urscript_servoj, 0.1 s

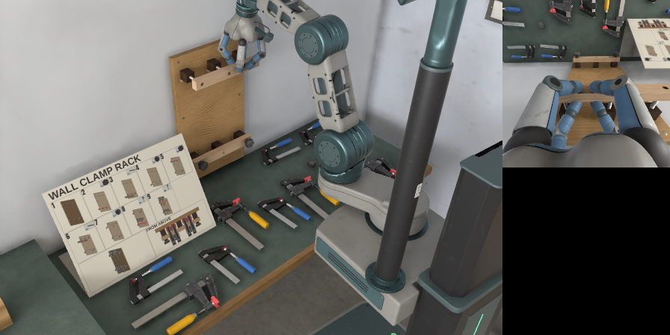R joints -22 13 14 68 26 89 -67, 625 95 431, 15 2 -99, 63 77 11, 27, tips 0 -22 157, 22 0 156, 0 25 157, -25 0 157. Torso joints 558. Base. Camera -532 855 1119, 65 -45 -61, -57 -82 0
servoj([-0.3921, 0.2316, 0.2478, 1.1856, 0.4463, 1.5513, -1.1701])
rq_move(212)
set_thumb([0.000, -0.022, 0.157])
set_index([0.022, 0.000, 0.156])
set_middle([0.000, 0.025, 0.157])
set_ring([-0.025, 0.000, 0.157])
set_torso([0.558])
set_base([0.000, 0.000, 0.0000])

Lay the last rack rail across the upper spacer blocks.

servoj([-0.4283, 0.3003, 0.2647, 1.1594, 0.3541, 1.5610, -1.1050])
rq_move(235)
set_thumb([0.000, -0.008, 0.151])
set_index([0.004, -0.001, 0.146])
set_middle([-0.003, 0.006, 0.148])
set_ring([-0.005, -0.001, 0.148])
set_base([0.000, 0.000, -0.0002])
